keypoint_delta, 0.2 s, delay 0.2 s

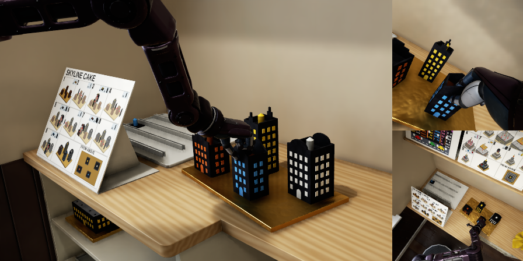R 71 370 941, 18 96 21, 90 -25 36, 1, tips 12 31 105, 20 44 106, 5 45 105, -8 34 50, -18 34 45. Base. Camera 486, -2 31 95, 100 8 0

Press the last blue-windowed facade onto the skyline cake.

R503499502504500501496502498t501508498i499495498m500498499r500500500l500500500 B500500500
